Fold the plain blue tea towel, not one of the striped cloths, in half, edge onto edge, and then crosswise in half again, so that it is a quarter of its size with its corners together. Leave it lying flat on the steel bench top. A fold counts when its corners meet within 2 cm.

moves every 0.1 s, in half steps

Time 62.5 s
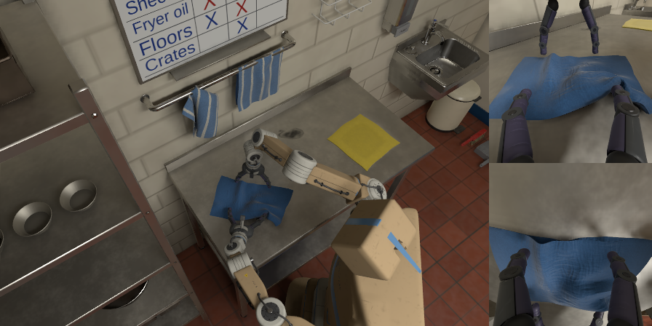C555 R494843460499600500598501480126t500426646i500570648e535757422 L487845425518543589598500480126t500575647i500427647e508803315

R503472498i500504498 L505470497
R503486498
R503496498 L502496496
hold
hold
hold
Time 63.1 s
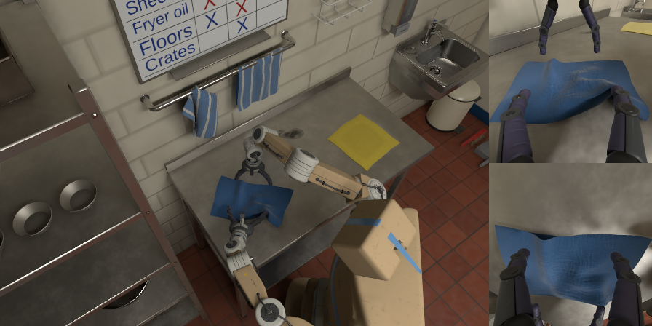C555 R494840461499600500598501480126t500425646i500574647e536756423 L487841425518542589598500480126t500575647i500426647e507801315

L504498481
L503498465e485518469
L500496457500502500500e487518463
L502496460e487510466
L503496476e492502481
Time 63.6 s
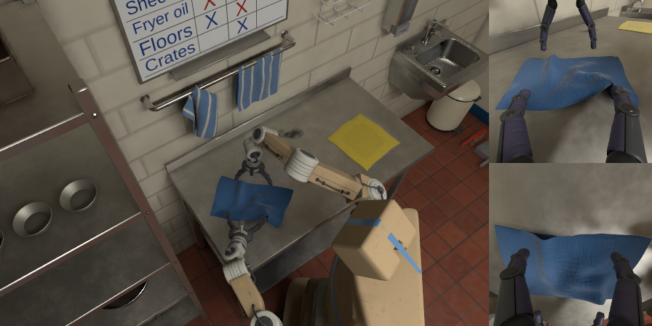C555 R494840460499600500598501480126t500425646i500574647e536756423 L487841418518543589598500480126t500575647i500426647e503804306

L505498489e499502496
Le503500505
hold
hold
L513498494t500494499i500506500
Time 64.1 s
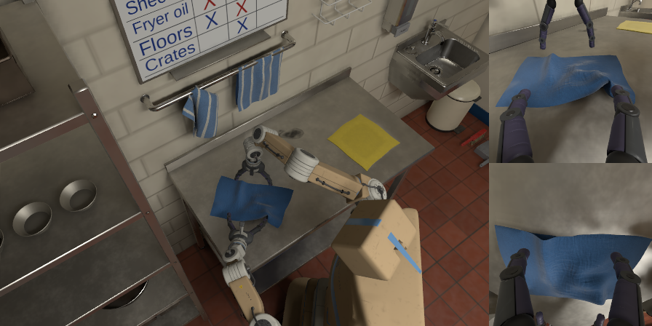C555 R494840461499600500598501480126t500425646i500574647e536756423 L487841417519543589598500480126t500575647i500426647e503805305

L523496494503500501500t500488499i500512500
L529496493i500512500
L528496491t500491500i500511500
L529498493t500493500i500511500
L527498494t500494500i500511500
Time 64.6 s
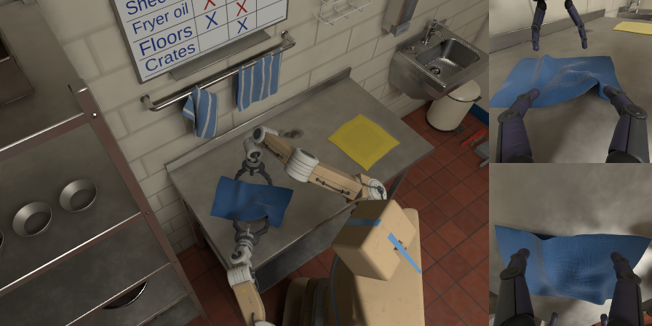C555 R494840460499600500598501480126t500425646i500574647e536756423 L493841416518542589598500480100t500559646i500443647e502808301

L527496494t500494500i500504500
L528496491t500493500i500504500
L528496491i500500499
L529498493t500498501i500512500e497500492
L527498494t500499500i500502500e497498492
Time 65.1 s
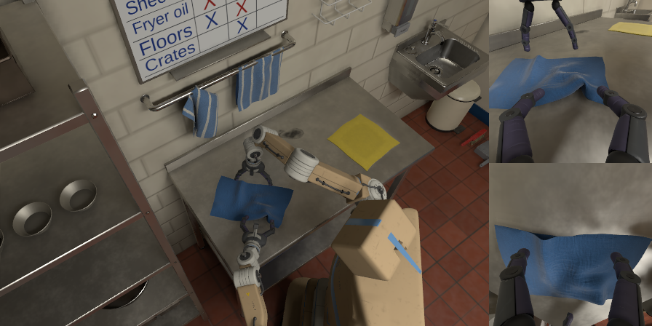C555 R494840460499600500598501480126t500425646i500574647e536756423 L500841414518542589598500480083t500551646i500451646e501810297

L526496492t500498500e499504491
L526498492t500492500i500510500
L527498494t500498500i500499500
L518498495
hold
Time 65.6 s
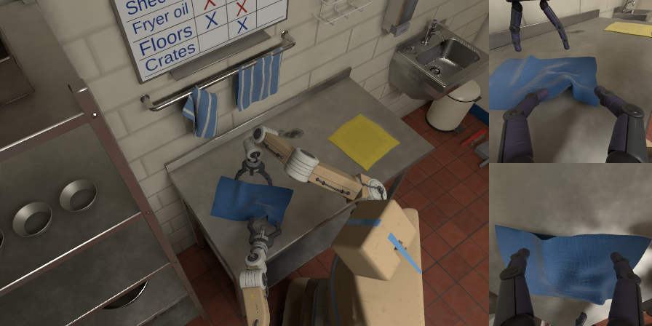C555 R494840460499600500598501480126t500425646i500574647e536756423 L506841413518542589598500480075t500547646i500455647e501811295

hold
hold
L504506517
L507516536
L508522538498500501500
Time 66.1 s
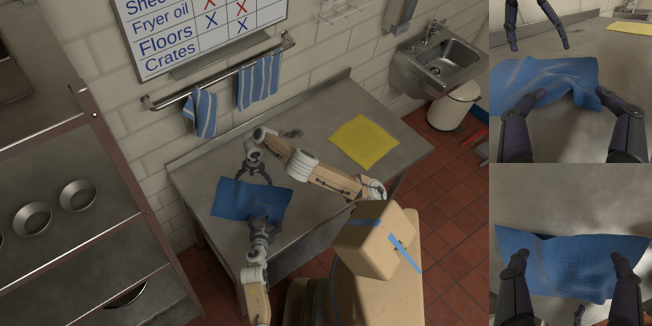C555 R494840460499600500598501480126t500425646i500574647e536756423 L507844418519542589598500479079t500548646i500453647e502812300

L507524524
L504526514
L504526507
L503522501
L502520499
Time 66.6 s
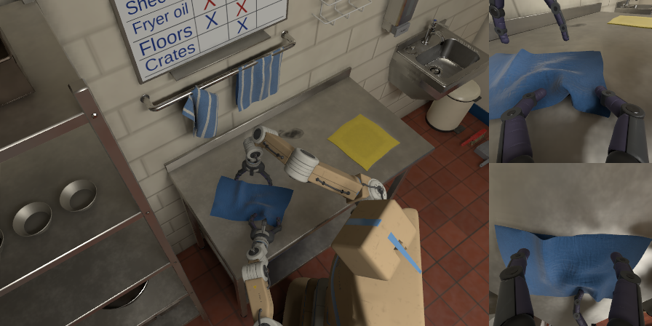C555 R494840460499600500598501480126t500425646i500574647e536756423 L507851422519542589598500479079t500548646i500453647e505815304

hold
L502504496t500501500
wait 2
L505502497t500508500i500493500
L507502496t500523499i500478499
L508502494t500530498i500469498
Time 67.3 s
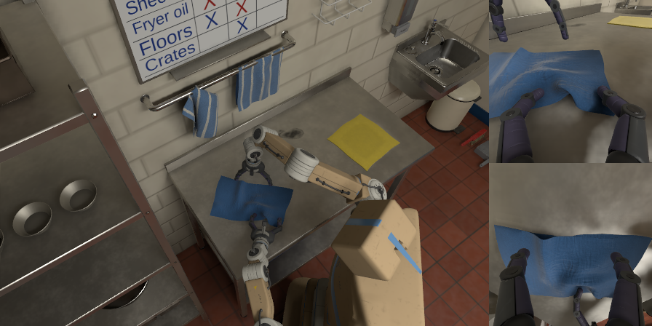C555 R494840460499600500598501480126t500425646i500574647e536756423 L508851422519542589598500479094t500556647i500445647e506816304

L508504494t500524497i500469495
L509502496t500512497i500478493
L509502496t500505498
L511502495t500501499i500506502
L510500493t500499500i500510504
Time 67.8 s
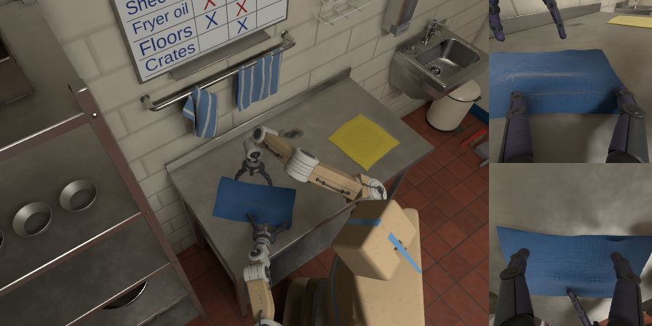C555 R494840461499600500598501480126t500425646i500574647e536756423 L509852421519542589598499480126t500580644i500417643e506817304

L508500494t500497501i500509503
L508502494t500497502i500506500
L509502496t500497502i500505498
L509502496t500497502
L509502496t500497502
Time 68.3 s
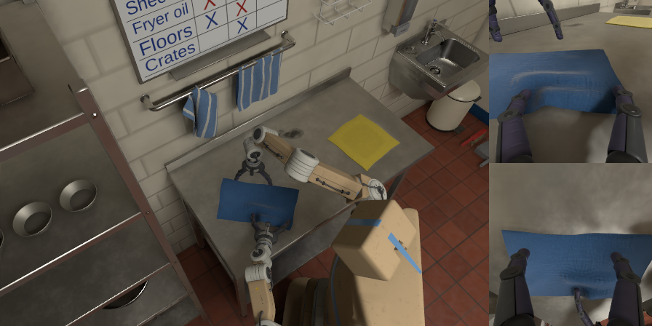C555 R494840460499600500598501480126t500425646i500574647e536756423 L511852421519542589598500479126t500576646i500428646e506818303

L508502494
L508502494t500498501i500499500
L508500494i500498501
L507492496
L507482496t500500499
